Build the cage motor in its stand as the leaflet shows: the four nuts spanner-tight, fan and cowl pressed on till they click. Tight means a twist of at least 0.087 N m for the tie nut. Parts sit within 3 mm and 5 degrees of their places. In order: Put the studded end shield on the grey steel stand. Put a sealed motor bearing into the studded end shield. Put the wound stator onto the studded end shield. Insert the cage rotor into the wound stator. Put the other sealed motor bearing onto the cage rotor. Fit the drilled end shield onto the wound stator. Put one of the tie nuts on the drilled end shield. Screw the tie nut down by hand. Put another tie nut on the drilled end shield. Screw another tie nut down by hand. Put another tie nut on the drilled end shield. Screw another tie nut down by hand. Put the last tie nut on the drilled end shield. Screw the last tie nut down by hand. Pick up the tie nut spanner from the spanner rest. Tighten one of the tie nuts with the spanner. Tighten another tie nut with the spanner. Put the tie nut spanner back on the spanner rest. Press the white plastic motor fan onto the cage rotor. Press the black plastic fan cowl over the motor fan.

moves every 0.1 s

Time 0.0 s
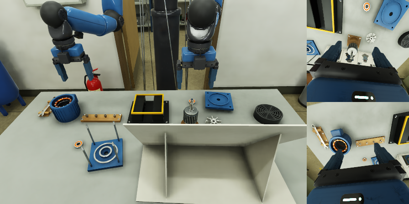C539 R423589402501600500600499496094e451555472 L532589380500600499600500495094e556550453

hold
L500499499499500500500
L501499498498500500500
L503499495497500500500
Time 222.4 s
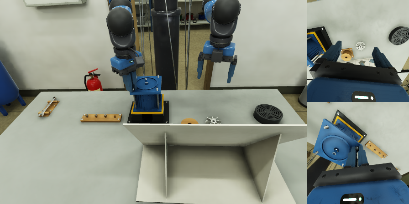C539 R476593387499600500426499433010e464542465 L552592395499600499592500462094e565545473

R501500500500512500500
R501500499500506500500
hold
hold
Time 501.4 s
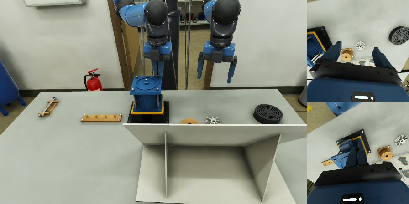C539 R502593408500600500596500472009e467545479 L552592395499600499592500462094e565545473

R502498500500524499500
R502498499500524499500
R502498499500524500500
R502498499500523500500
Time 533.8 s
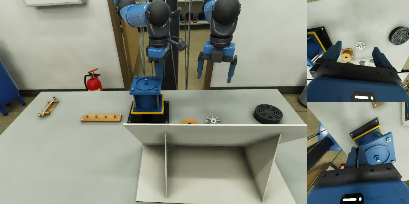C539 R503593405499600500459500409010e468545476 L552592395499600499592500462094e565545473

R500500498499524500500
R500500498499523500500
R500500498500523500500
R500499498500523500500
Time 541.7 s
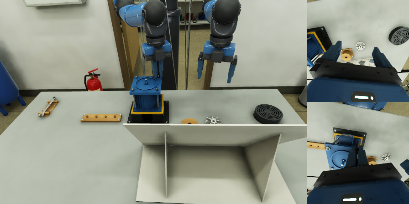C539 R500593408501600500597499522009e466545479 L552592395499600499592500462094e565545473

R502500501500524500500
R502500501500524500500
R502500501500523500500
R502500501500523500500
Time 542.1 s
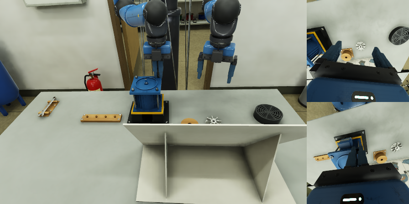C539 R501593408500600500600500491009e467545479 L552592395499600499592500462094e565545473

R502500501500524500500
R502500501500524500500
R502500500500524500500
R502500500500524499500
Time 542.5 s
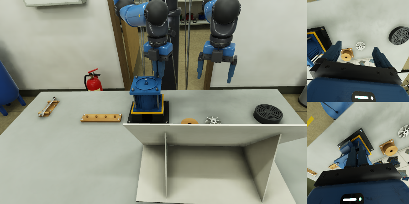C539 R502593407500600499587500451009e467545479 L552592395499600499592500462094e565545473

R502499500500523499500
R502499501500523500500
R502499500500524500500
R502499500501524500500
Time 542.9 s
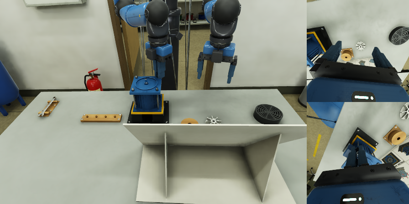C539 R502593407500600499563499423009e467545478 L552592395499600499592500462094e565545473

R501499500500524500500
R501500500500523499500
R501500500500523499500
R500500499500524500500
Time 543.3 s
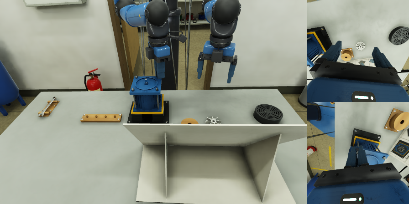C539 R503593406500600499536499407009e467545478 L552592395499600499592500462094e565545473

R501500499500524500500
R501500499500524500500
R501500499500524500500
R500500499500524500500
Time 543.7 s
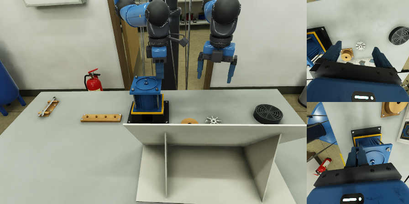C539 R503593405500600499495499400009e468545477 L552592395499600499592500462094e565545473

R500500499500523500500
R500500499500523500500
R500500499500524500500
R499500498500524499500
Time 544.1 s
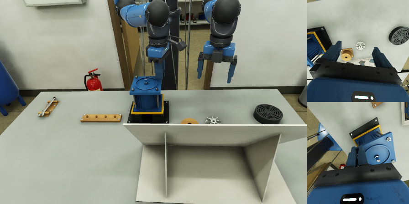C539 R503593405499600499464499407009e468545476 L552592395499600499592500462094e565545473

R499500498500524499500
R499500499500524500500
R499500499500524500500
R499500499500523500500
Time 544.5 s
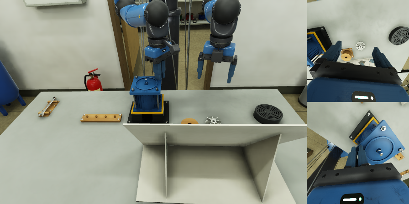C539 R502593404500600500429500430009e468545476 L552592395499600499592500462094e565545473

R499500499500518500500
R500500499500513500500
R500500499500507500500
hold
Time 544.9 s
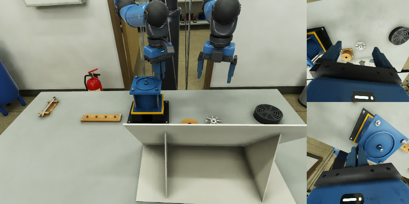C539 R502593404500600500418500442009e468545476 L552592395499600499592500462094e565545473

hold
R500500500500500500506
hold
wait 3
R500498499
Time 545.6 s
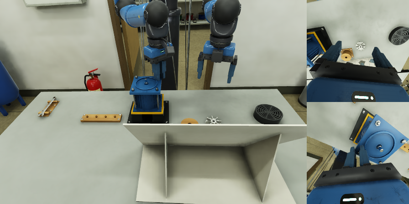C539 R502593404500600500418500442015e468545476 L552592395499600499592500462094e565545473

R500496499
R500495500500498500500
R500495500500495500500
R500497500500492500500
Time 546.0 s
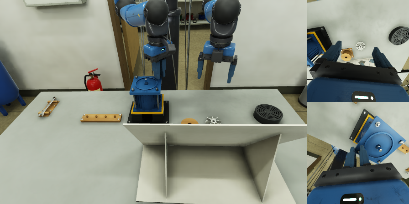C539 R502592404500600500421500438015e468544475 L552592395499600499592500462094e565545473

R501499500499488500500
R502500501500482500500
R502500502500478500500
R501499502500476500500
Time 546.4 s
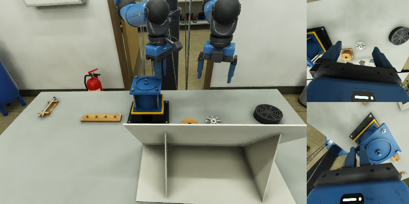C539 R503592404500600499442499418015e468544475 L552592395499600499592500462094e565545473

R501499502500475500500
R501500502500475500500
R501500502500475500500
R500500502500475500500
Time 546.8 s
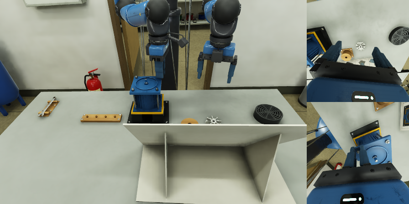C539 R503591405500600499473499404015e468545476 L552592395499600499592500462094e565545473

R500500502500475500500
R500500502500475500500
R500499502500475500500
R500499502500475500500
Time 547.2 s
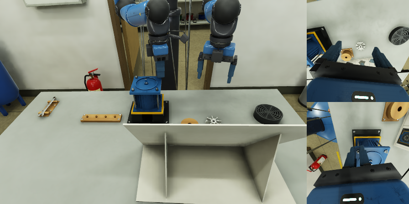C539 R503591406500600499511499401015e468545477 L552592395499600499592500462094e565545473

R500499502500476500500
R499499502500476500500
R499499502500475500500
R499499502500475500500
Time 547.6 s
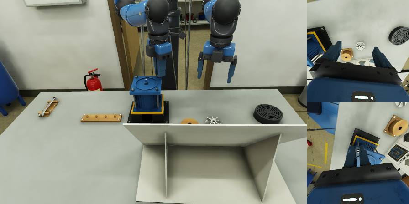C539 R503591407500600499552499414015e468545477 L552592395499600499592500462094e565545473

R498500502500475500500
R498500502500475500500
R499500501500475500500
R499500501500475500500
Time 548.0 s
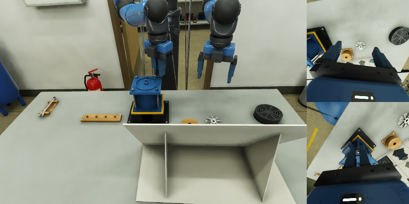C539 R502591407501600499577499437015e467545478 L552592395499600499592500462094e565545473

R498501501500476500500
R498500501500475500500
R499500501500475500500
R499500501500475500500
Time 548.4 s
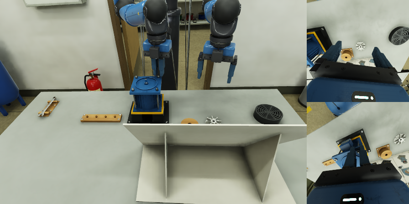C539 R501591408501600500597499475015e467545479 L552592395499600499592500462094e565545473

R498499500500475500500
R498499500500476500500
R498500500500476500500
R498500500500475500500
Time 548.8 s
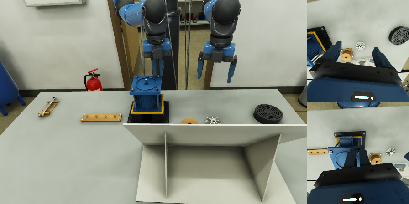C539 R501591408501600500599499513015e466545479 L552592395499600499592500462094e565545473

R498500500500475500500
R499500500500475500500
R499500499500476500500
R498500499500481500500
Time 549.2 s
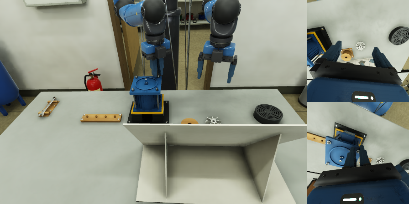C539 R500591408501600501588499548015e466545479 L552592395499600499592500462094e565545473

R498500499500486500500
R499501500500491501500
R500503500
R500504500500499500500
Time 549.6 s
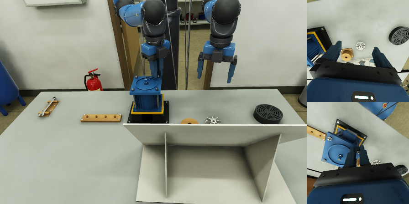C539 R499592407500600501582499557015e466545479 L552592395499600499592500462094e565545473

R500504500
hold
R500504500
hold
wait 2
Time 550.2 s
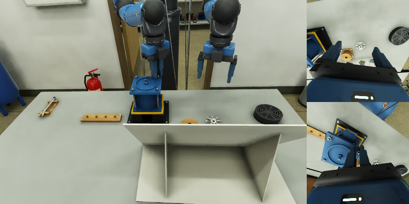C539 R499592407500600500582500558015e466545479 L552592395499600499592500462094e565545473

R500504501500500500497
hold
hold
hold
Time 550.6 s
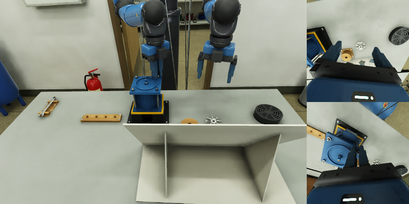C539 R499593408500600500581500558012e466545479 L552592395499600499592500462094e565545473

R500502500501500500497
hold
hold
hold
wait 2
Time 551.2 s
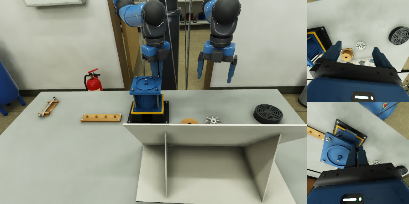C539 R500594408500600501581499558010e466545479 L552592395499600499592500462094e565545473

R500499500500505500500
R501499500500511500500
R501499501500516500500
R501499501499520500500
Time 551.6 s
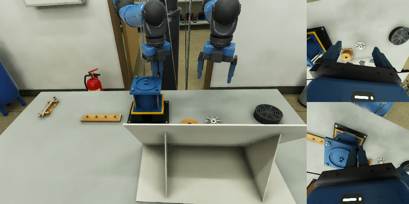C539 R500594408500600501591500542010e466545479 L552592395499600499592500462094e565545473

R501499501499523500500
R501499501500523500500
R501499502500522500500
R502499502500522500500
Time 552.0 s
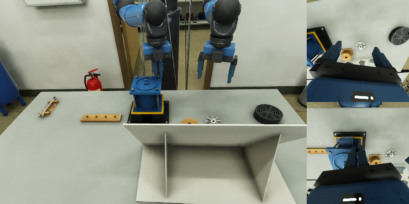C539 R501594408500600500600500508010e466545479 L552592395499600499592500462094e565545473

R502499501500523500500
R502499501500523499500
R502499501500522499500
R502499501500522500500
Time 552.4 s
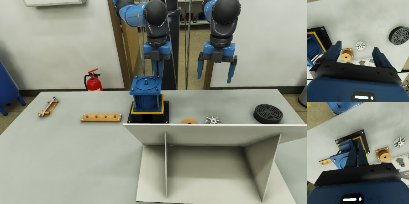C539 R502594408501600500596499473010e466545479 L552592395499600499592500462094e565545473

R502499500500522500500
R502499500500522500500
R502499500500523500500
R502499500500523500500
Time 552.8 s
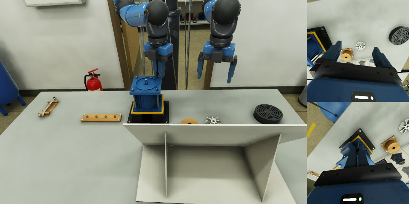C539 R502594407500600499581499441010e467545479 L552592395499600499592500462094e565545473

R502499500500522500500
R502499500500521500500
R502499500500517500500
R501499500500512500500
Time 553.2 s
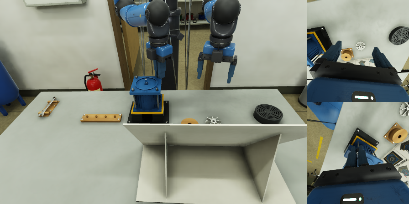C539 R503594407500600499562499422010e467545478 L552592395499600499592500462094e565545473

R501499501500507499500
hold
hold
R501499501500504500500
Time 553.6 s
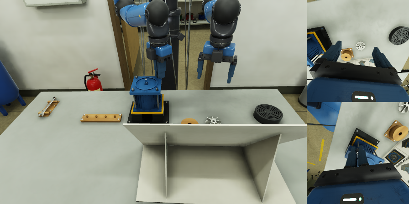C539 R503594407501600499556499417010e467545478 L552592395499600499592500462094e565545473

R501499501500510500500
R502499500500516500500
R502499500501520500500
R502499499501522500500
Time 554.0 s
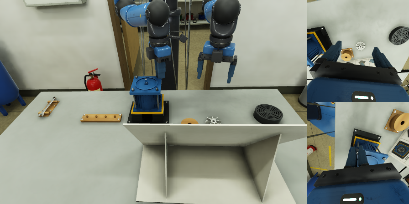C539 R503594406500600500533500406010e467545478 L552592395499600499592500462094e565545473

R502499499500522500500
R502499499500522500500
R501499499500523500500
R501499499500523499500
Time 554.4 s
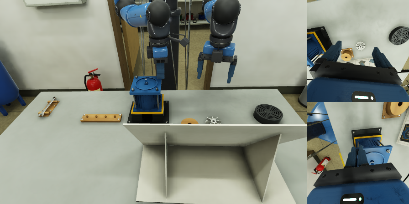C539 R503594406500600500499500400010e468545477 L552592395499600499592500462094e565545473

R501499498500522499500
R501499498500522500500
R501499498499523500500
R501499498499523500500
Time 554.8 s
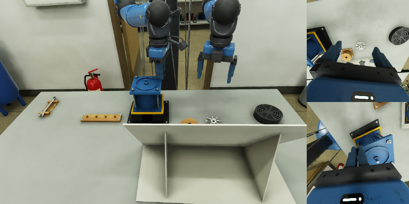C539 R503594405500600499464499407010e468545476 L552592395499600499592500462094e565545473

R500499498500522500500
R500499498500522500500
R500499498500523500500
R500499498500522500500
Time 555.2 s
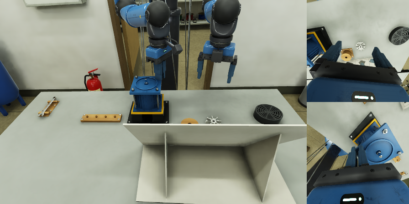C539 R503594404499600500435499424010e468544475 L552592395499600499592500462094e565545473

R500499498499521499500
R500499499499518499500
R500499499500513500500
hold
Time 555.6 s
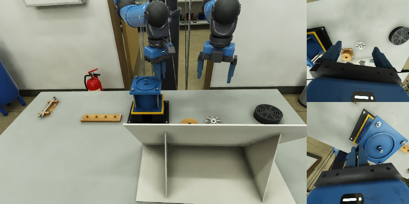C539 R502594404499600500419499442010e468544475 L552592395499600499592500462094e565545473

R501499499500502500500
hold
hold
R501499499499499500505
hold
